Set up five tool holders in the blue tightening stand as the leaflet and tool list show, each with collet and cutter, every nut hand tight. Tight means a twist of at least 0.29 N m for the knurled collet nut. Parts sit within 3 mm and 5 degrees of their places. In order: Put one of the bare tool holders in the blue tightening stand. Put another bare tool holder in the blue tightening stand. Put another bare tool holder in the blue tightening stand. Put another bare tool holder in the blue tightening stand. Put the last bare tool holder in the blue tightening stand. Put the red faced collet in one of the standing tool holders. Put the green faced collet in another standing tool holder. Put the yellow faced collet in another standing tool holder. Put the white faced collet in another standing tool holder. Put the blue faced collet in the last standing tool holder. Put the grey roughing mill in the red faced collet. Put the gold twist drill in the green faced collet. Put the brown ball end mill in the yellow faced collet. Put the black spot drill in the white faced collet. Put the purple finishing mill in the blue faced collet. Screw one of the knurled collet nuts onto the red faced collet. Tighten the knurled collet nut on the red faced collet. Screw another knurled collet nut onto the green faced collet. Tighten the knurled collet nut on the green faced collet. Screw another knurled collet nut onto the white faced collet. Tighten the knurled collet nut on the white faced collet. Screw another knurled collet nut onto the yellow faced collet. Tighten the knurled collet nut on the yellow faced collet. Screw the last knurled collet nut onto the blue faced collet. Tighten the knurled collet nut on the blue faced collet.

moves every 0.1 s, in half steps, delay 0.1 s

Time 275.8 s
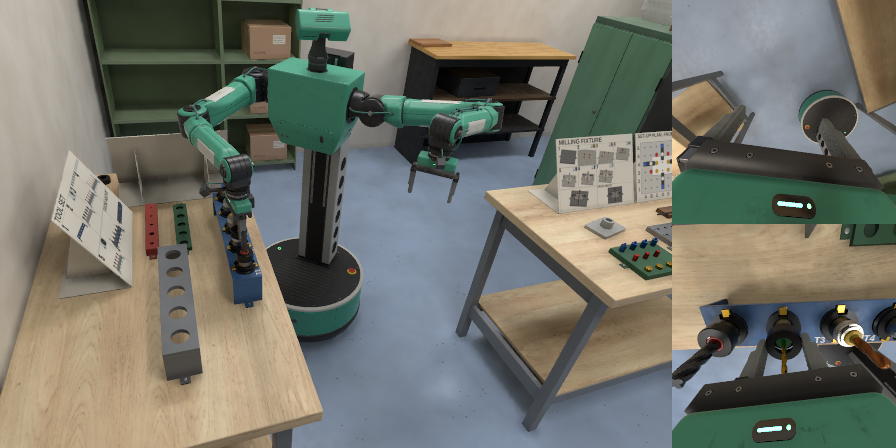C534 R442702533500600500456500590049e395649614 L586666546501600500407501537110e641626620

R500500504
R500498504500500500500
hold
R500498504500502500500
R500500504500514500500
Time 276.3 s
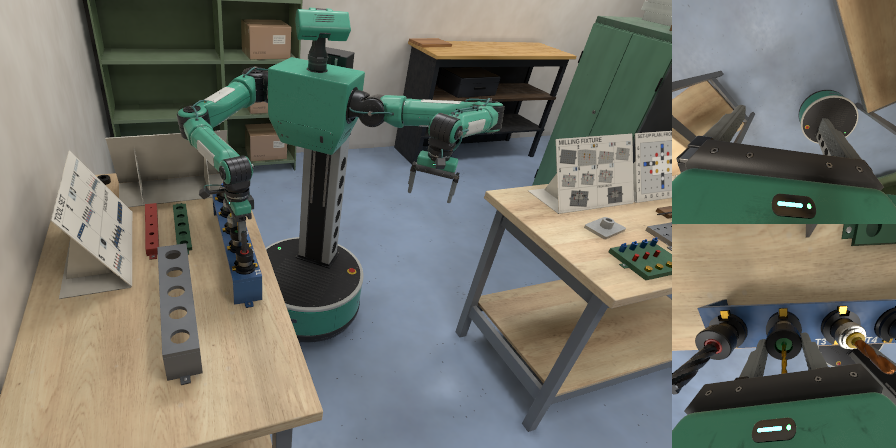C534 R442703533500600500456500590049e395650614 L586666546501600500407501537110e641626620

R500500504500530500500
R500500504500560500500
R500500504500588500500
R500500504500602500500
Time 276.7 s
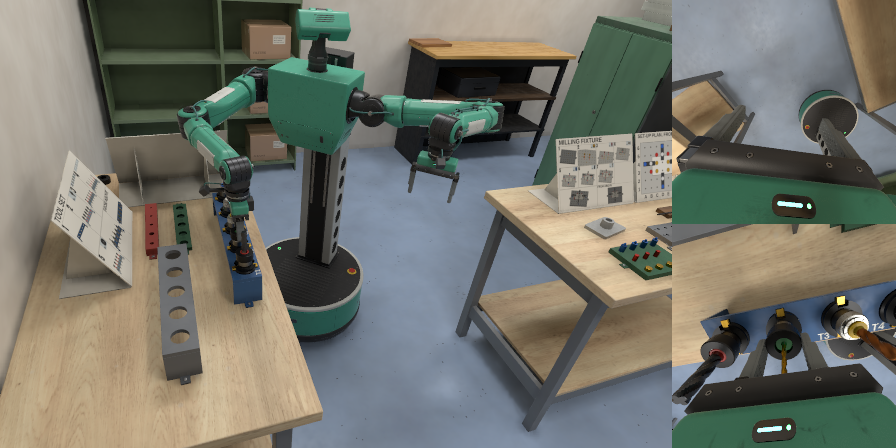C534 R442703533500600500478500598049e395650614 L586666546501600500407501537110e641626620

R500500504502606500500
R500500506502604500500
R500500506502604500500
R500500506502606500500
